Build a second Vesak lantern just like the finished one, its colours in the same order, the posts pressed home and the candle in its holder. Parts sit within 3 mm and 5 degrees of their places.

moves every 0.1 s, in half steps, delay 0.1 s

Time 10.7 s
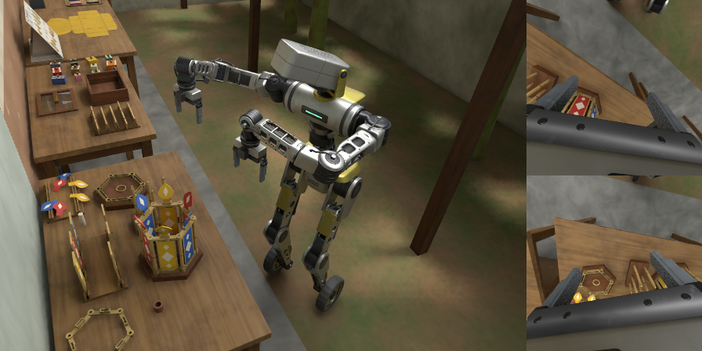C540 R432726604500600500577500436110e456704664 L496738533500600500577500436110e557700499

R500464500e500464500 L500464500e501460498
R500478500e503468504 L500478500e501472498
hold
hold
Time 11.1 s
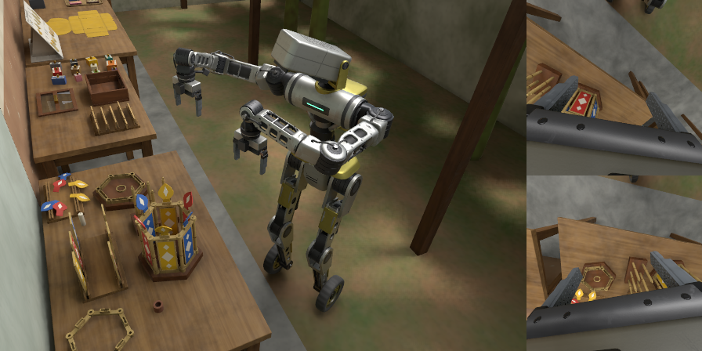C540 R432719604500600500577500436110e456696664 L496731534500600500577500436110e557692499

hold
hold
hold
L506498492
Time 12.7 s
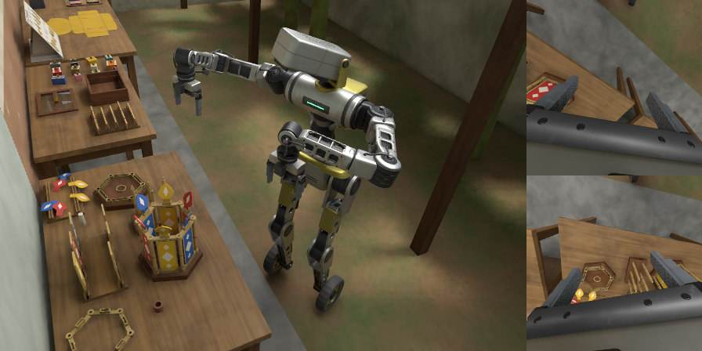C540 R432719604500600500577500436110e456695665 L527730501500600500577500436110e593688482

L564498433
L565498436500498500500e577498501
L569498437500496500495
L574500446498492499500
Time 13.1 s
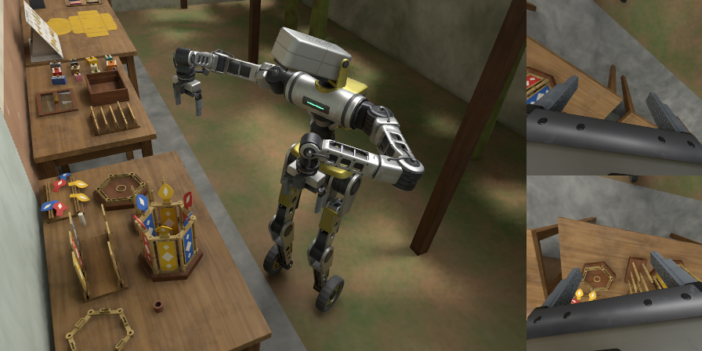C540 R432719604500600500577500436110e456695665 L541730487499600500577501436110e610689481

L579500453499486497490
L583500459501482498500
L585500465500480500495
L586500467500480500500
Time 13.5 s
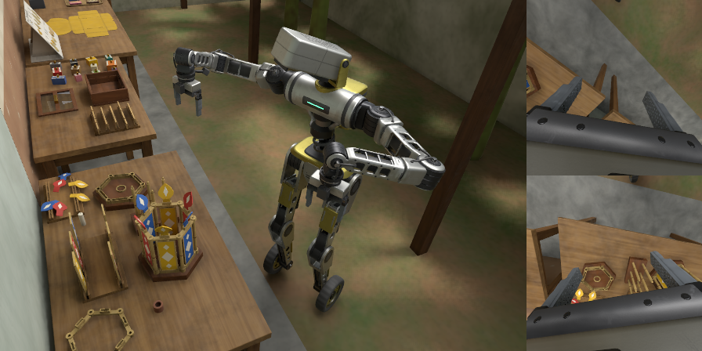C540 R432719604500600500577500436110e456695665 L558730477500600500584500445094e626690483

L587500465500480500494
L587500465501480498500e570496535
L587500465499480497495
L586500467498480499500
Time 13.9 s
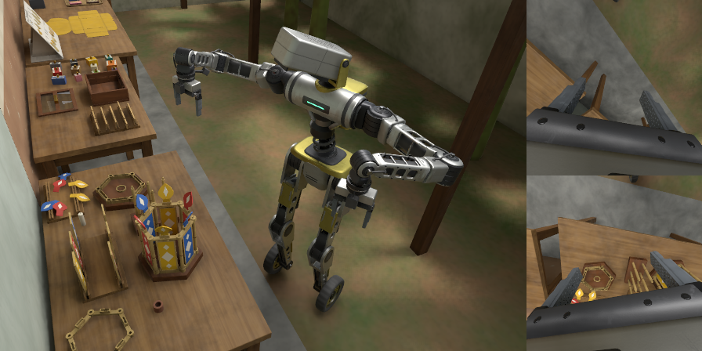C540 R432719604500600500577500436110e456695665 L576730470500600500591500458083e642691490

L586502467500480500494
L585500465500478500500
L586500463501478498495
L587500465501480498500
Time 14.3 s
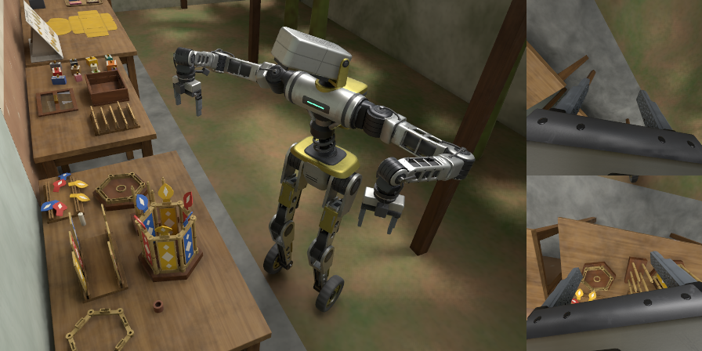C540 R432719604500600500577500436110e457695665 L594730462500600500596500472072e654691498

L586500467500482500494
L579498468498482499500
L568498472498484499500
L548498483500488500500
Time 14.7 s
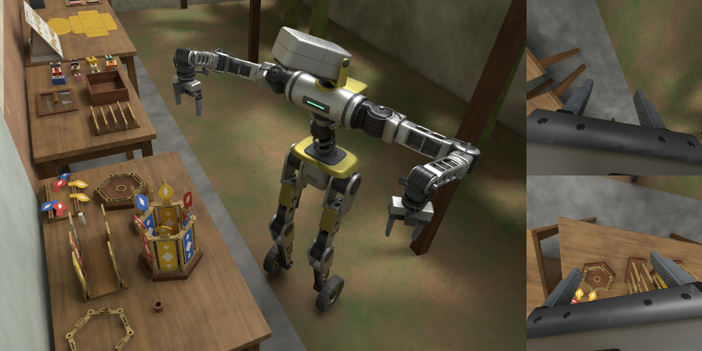C540 R432719604500600500577500436110e457695665 L612730455500600500599500486066e661691505

L529500489500494500500
L513500495
hold
hold
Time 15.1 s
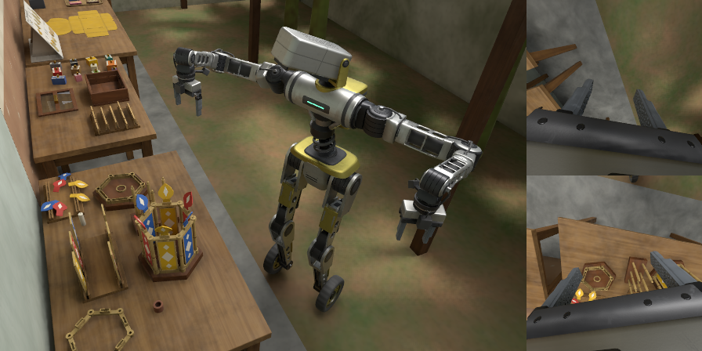C540 R432719604500600500577500436110e457695665 L617730453500600500599500490066e663691507

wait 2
E500492
E500468
E500435
E500406
L500500500500498500500 E500393
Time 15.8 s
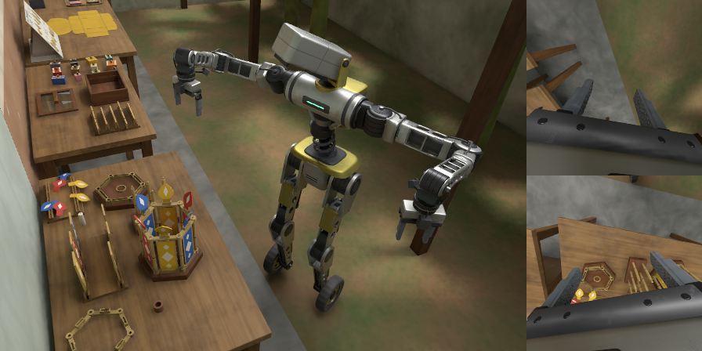C540 R432719604500600500577500436110e457695665 L617730453500600500599500490066e663691507

E500401
E500429
hold
hold
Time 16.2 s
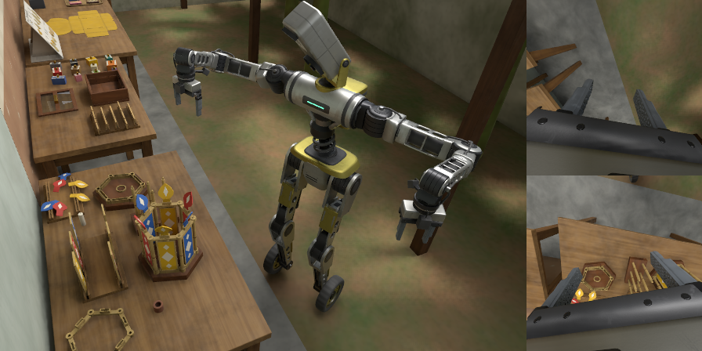C540 R432719604500600500577500436110e457695665 L617730453500600500600500491066e663691507

hold
hold
hold
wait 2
B500500497
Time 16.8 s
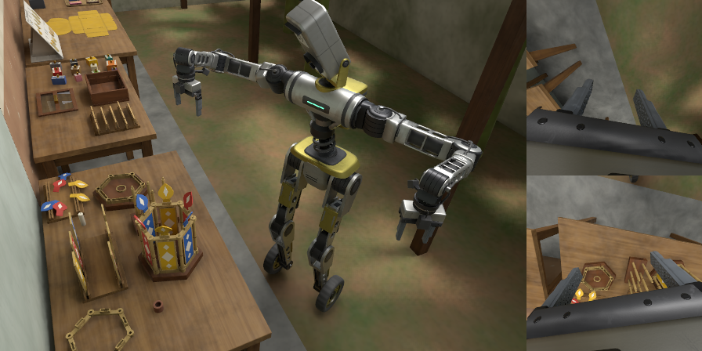C540 R432719604500600500577500436110e457695665 L617730453500600500600500491066e663691507

B500500488
B500500476
R499500502 L498500499 B500500464
B500500454
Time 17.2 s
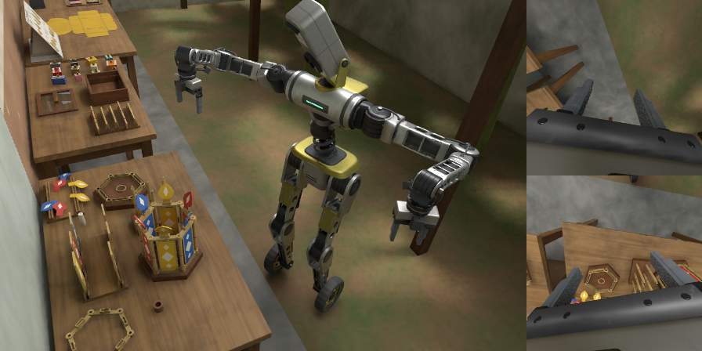C540 R433719611500600500574500432110e459695669 L610730451500600500599500486066e659691504

L497500501 B500500444
R501500503 L497500501 B500500436
L498500499500502500500 B500500429
L498500500 B500500424
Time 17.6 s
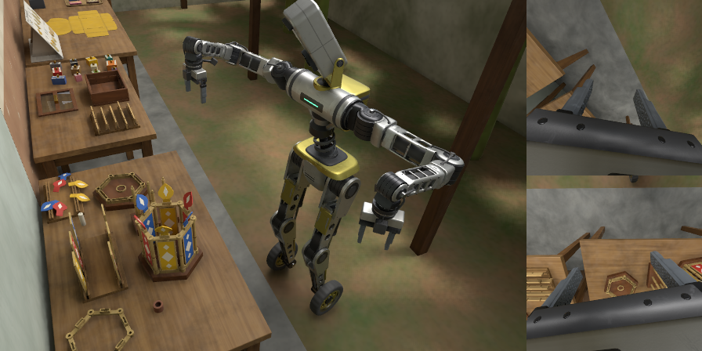C540 R437719635500600500561500421110e471694686 L584730447500600500595500469066e643691491

B500500421
B500500421
B500500422
B500500424
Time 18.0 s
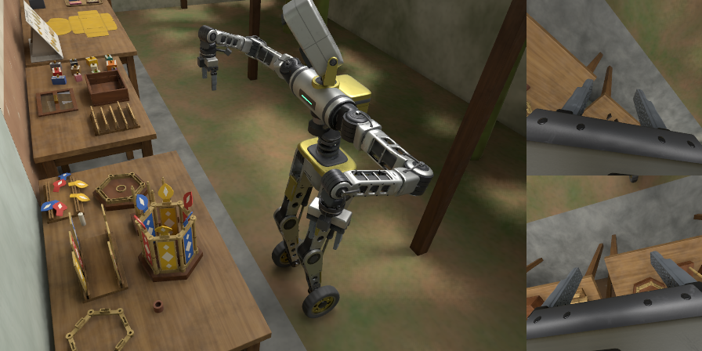C540 R448719665500600500541500409110e494694707 L548730448500600500585500447066e616691477

B500500428
B500500435
B500500443
B500500452
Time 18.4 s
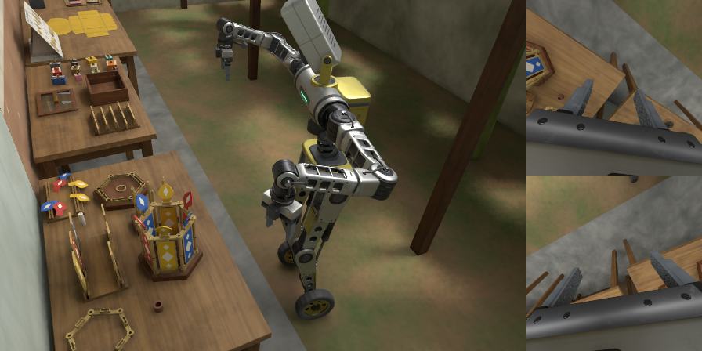C540 R464719689500600500521500402110e518694721 L517730456500600500572500431066e589691471

L502500500 B500500462
R498500499 B500500474
L501500497 B500500486
L503500497500498500500 B503500496
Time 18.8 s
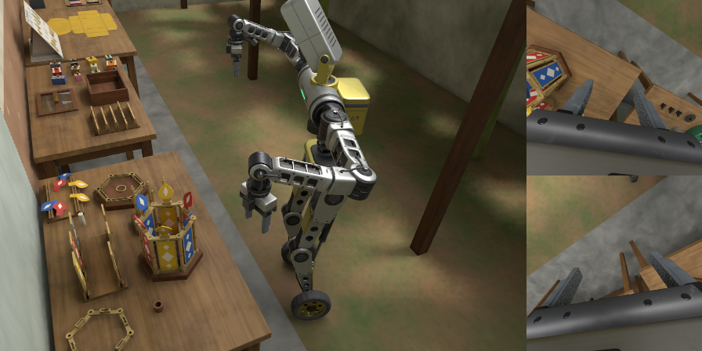C540 R473719699500600500511500401110e532694726 L503730462500600500565500424066e573691470

R499500498 B514500500
B529500501
B543500500
B553500500
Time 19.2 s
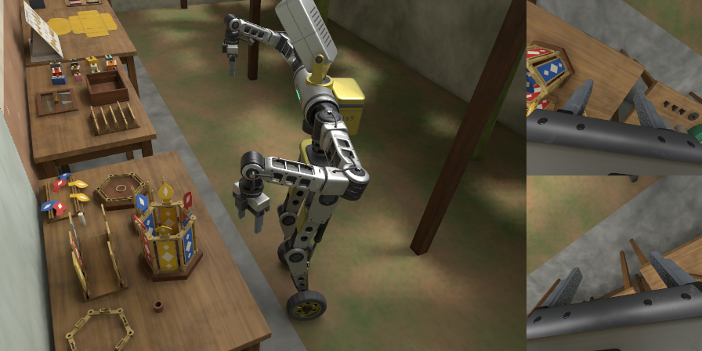C540 R466719698500600500511500401110e527695725 L496729461500600500566500425066e567691469

B559500499
B560500499
B557500500
B550500500
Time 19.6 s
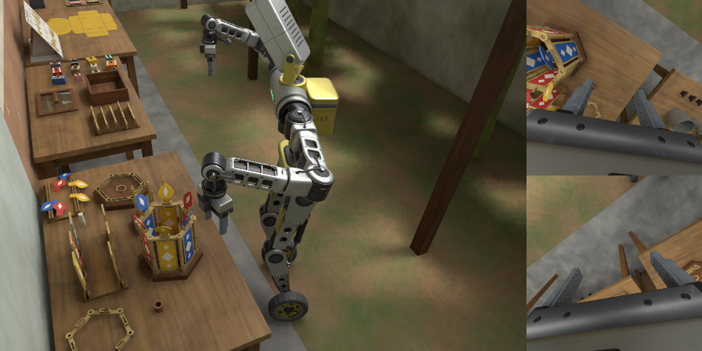C540 R441719696500600500511500401110e504695723 L470730458500600500565500424066e543691466

B539500500
B525500500
hold
B501500500
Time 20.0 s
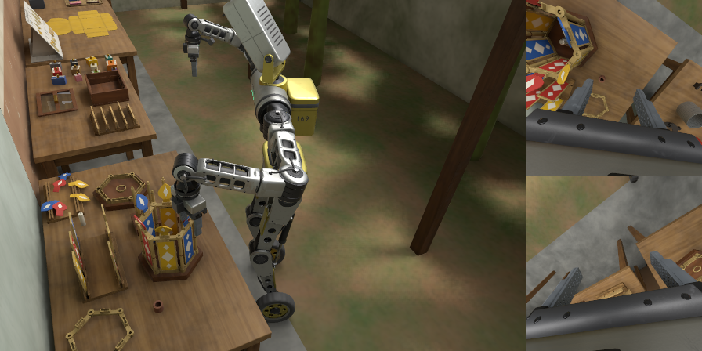C540 R426719694500600500511500401110e486695721 L455730457501600500565500424066e526691464

B500500500
B502500500
B504500500
R500500500 B505500500
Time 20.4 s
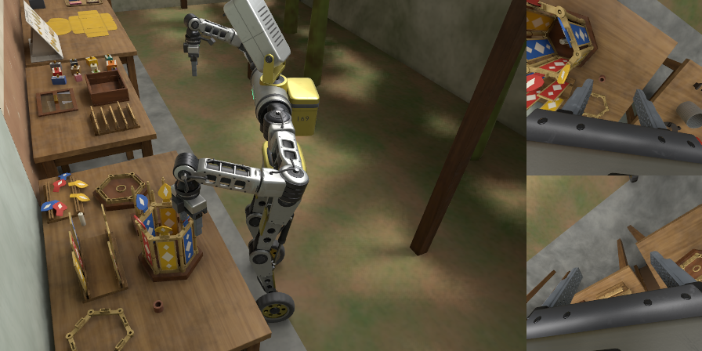C540 R426719694500600500511500401110e485695721 L455730457500600500565500424066e525691464

B506500500
B506500500
B507500500
B508500500
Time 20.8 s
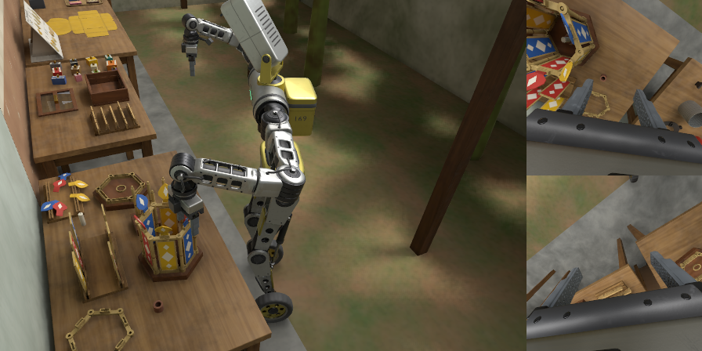C540 R424719694500600500511500401110e483695721 L453730456500600500565500424066e523691464

B508500500
B508500500
B509500500
B510500500
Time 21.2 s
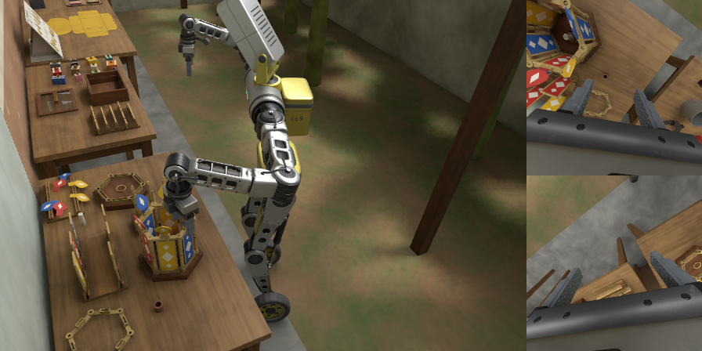C540 R420719693500600500511500401110e480695720 L450730456500600500565500424066e520691464

B511500500
B511500500
B511500500
B511500500
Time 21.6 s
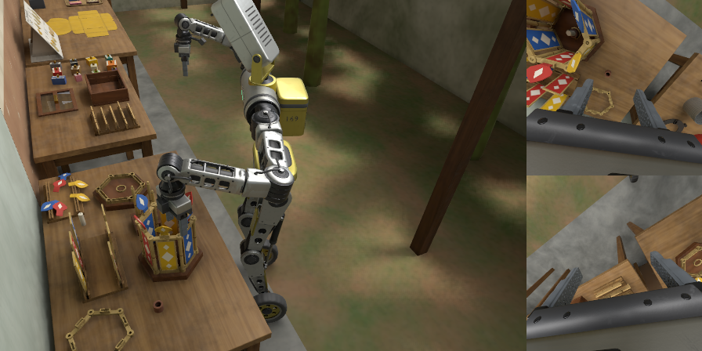C540 R416719693500600500511500401110e476695720 L445730456500600500565500424066e515691463

B511500500
B511500500
B510500499
B510500499
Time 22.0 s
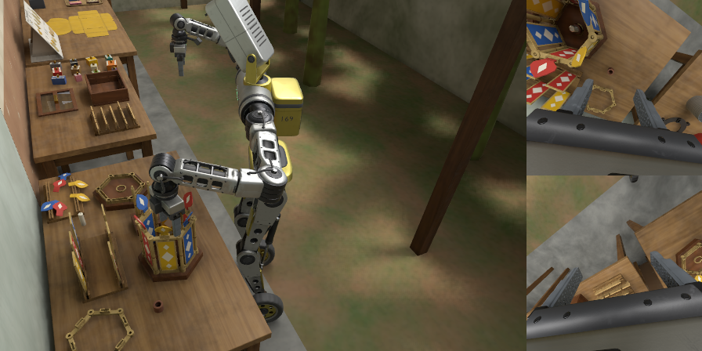C540 R411719692500600500511500401110e471695719 L440730455500600500565500424066e511691463

B510500500
B511500501
B510500500
B509500500
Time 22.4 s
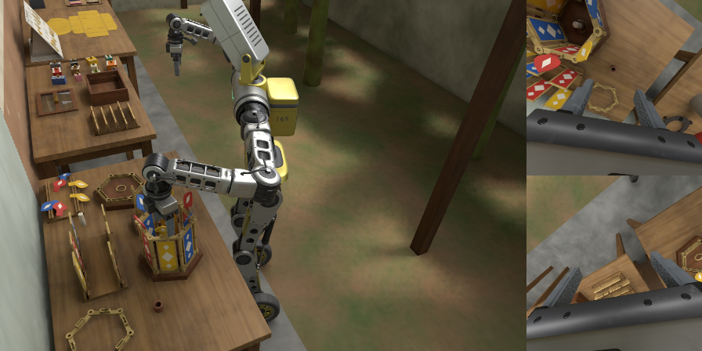C540 R407719692500600500511500401110e467695719 L436730455500600500565500424066e506691462

B509500500
B508500500
B507500500
B506500500
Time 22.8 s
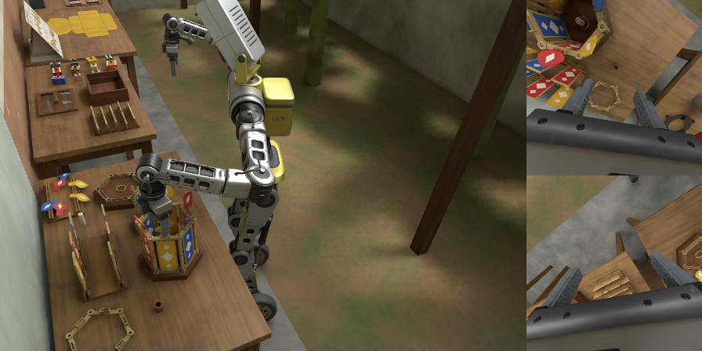C540 R403719691500600500511500401110e463695718 L432730454500600500565500424066e503691462

B506500500
B505500500
B504500500
B503500500
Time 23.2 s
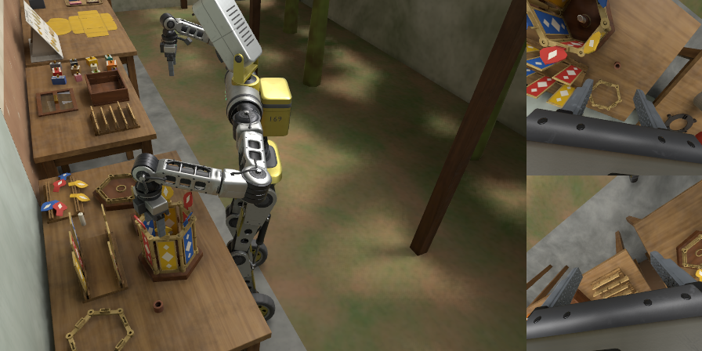C540 R401719691500600500511500401110e460695718 L430730454500600500565500424066e500691462

B502500500
hold
hold
hold
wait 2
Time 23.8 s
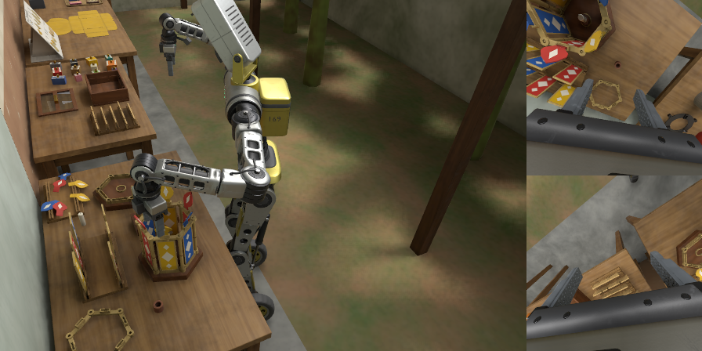C540 R400719691500600500511500401110e460695718 L429730454500600500565500424066e499691461

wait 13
E506503
E529513
E561529
E593543
E611552
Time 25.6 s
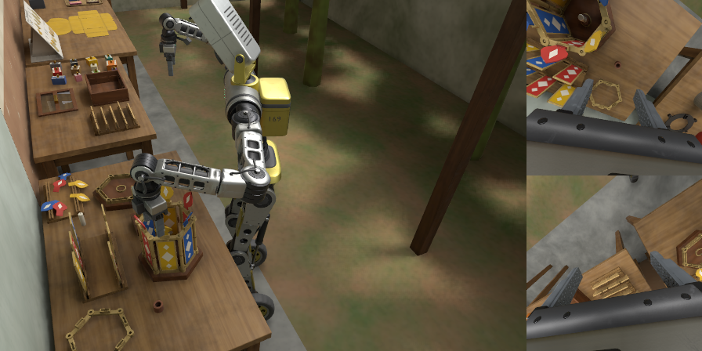C540 R400719691500600500511500401110e460695718 L429730454500600500565500424066e499691461

E610551
E589542
E555526
hold
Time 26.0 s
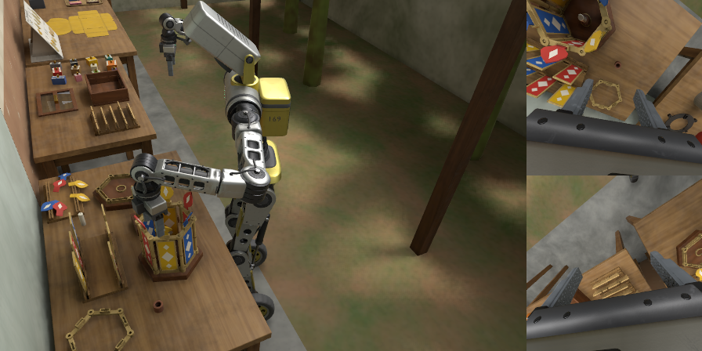C540 R400719691500600500511500401110e460695718 L429730454500600500565500424066e499691461

hold
hold
hold
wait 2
L499504497500504500500
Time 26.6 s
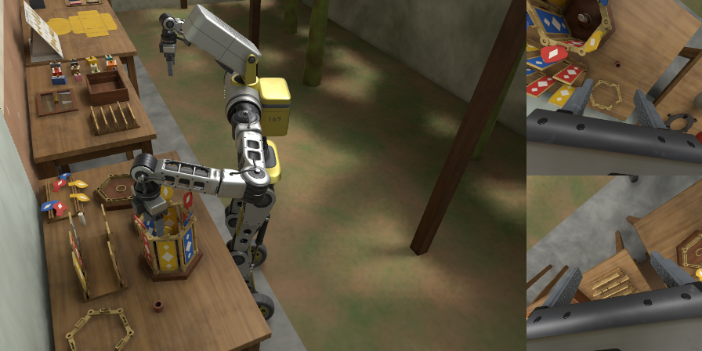C540 R400719691500600500511500401110e460695718 L429730454500600500565500424066e499691461

L498508493500508500503
L497516489500516500500
L495522484500522500496
L494528479500528500500
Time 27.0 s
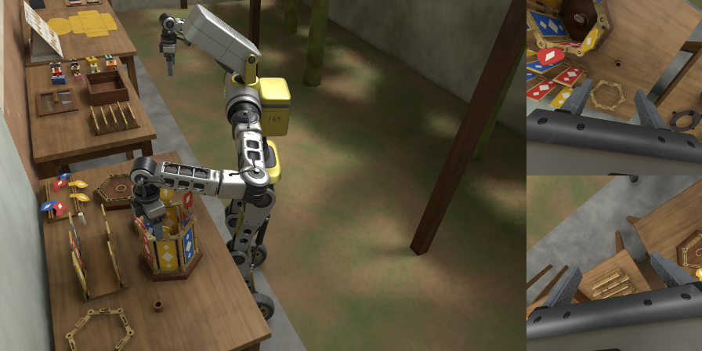C540 R400719691500600500511500401110e460695718 L429732452500600500559500419069e499691461

L495532477500532500490
L495534475500534500500
L493534475500534500500
L493534475499534502500
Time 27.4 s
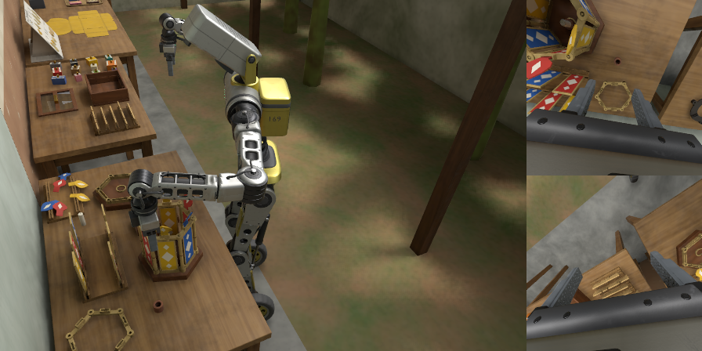C540 R400719691500600500511500401110e460695718 L428739447500600500538500408059e498691461

L493534477499534502496
L494538479498532499500
L493544483498526499500
L495552488500518500500
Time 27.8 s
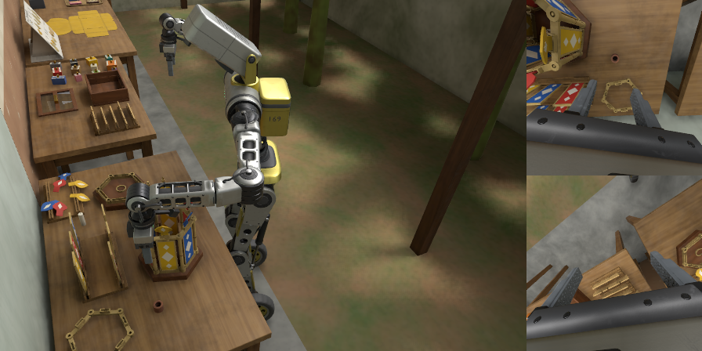C540 R400719691500600500511500401110e460695718 L426747443500600500515500401055e496692461

L496560492500510500500
L497566497
L498570499
L498572499
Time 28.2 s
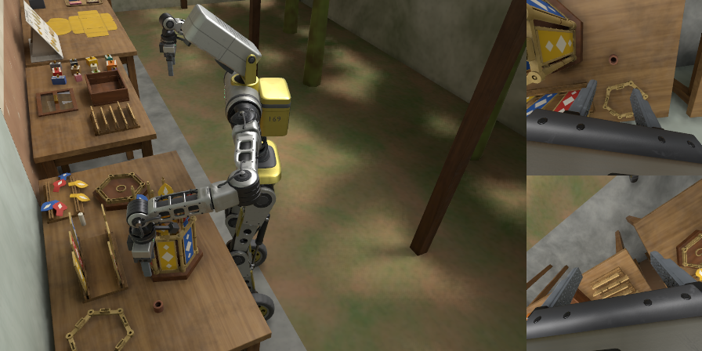C540 R400719691500600500511500401110e460695718 L426760441501600500508500400055e494693461

L500574500
L497574501
L497572501
L497572501
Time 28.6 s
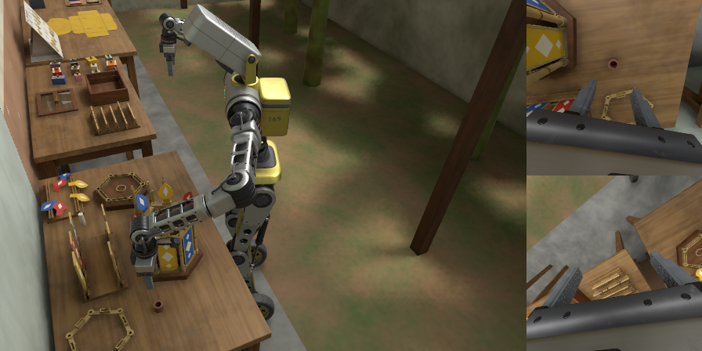C540 R400719691500600500511500401110e460695718 L425776441501600500509500400055e490695461

L500572500
L500566500
L499556502
L497538501
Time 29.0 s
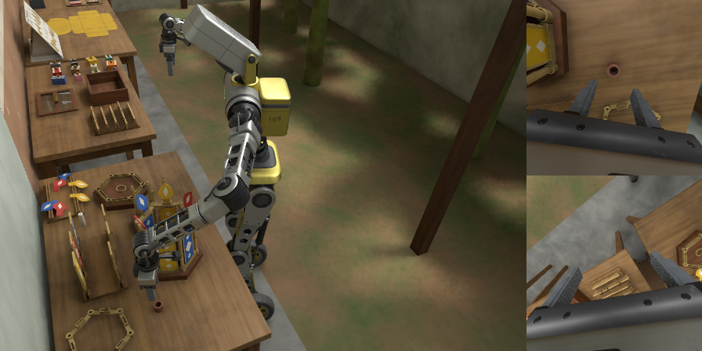C540 R400719691500600500511500401110e460695718 L425790441501600500509500400055e485700462

L500522500
L500510500e494496500
hold
hold
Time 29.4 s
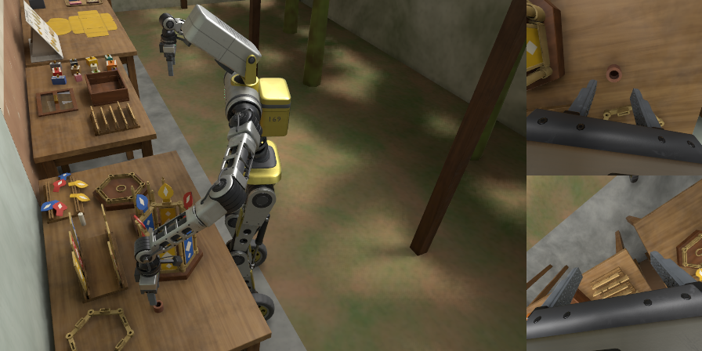C540 R400719691500600500511500401110e459695718 L425795441500600500509500400055e482702462

hold
L501506498
L500512500
L501524503
L504534501
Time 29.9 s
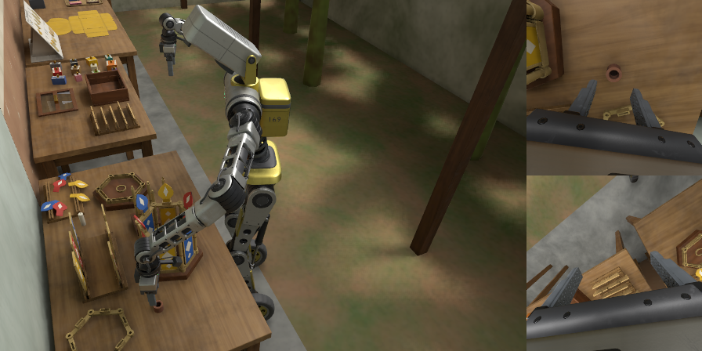C540 R400719691500600500511500401110e459695718 L425796441500600500509500400055e482702462

L504540501
L504542501
L504540501
L502536501
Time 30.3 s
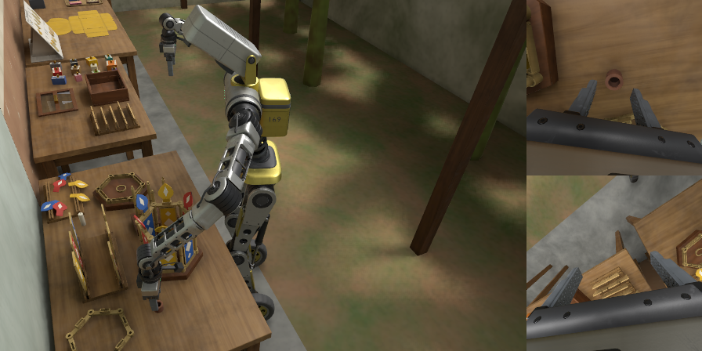C540 R400719691500600500511500401110e459695718 L426804442501600500509500400055e479705463

L502530501
L500524500
L500516500
L498508499
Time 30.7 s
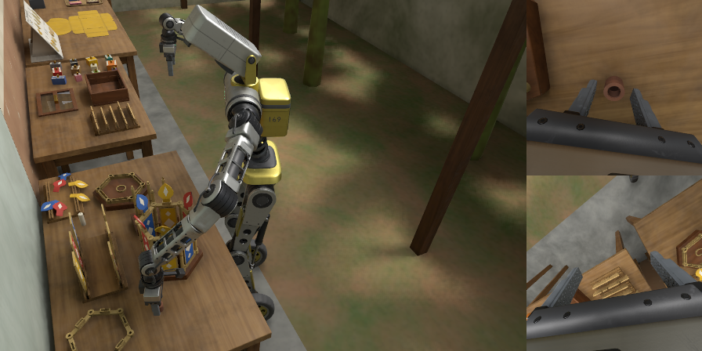C540 R400719691500600500511500401110e459695718 L426811442501600500509500400055e476709464

L500504500
hold
hold
hold
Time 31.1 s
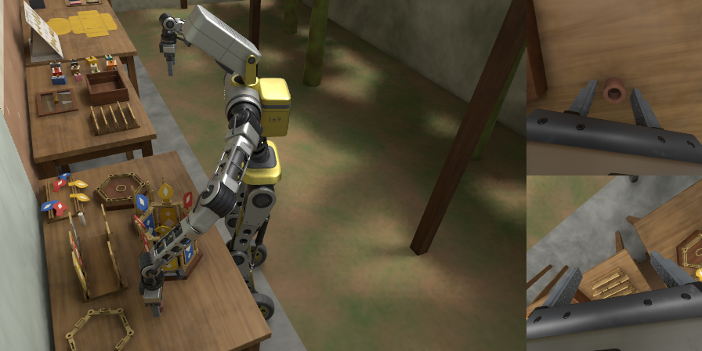C540 R400719691500600500511500401110e459695718 L426812442500600500509500400055e475710465

L500500500500500500460
L500500500500500500460
L500500500500500500460
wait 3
L500496500
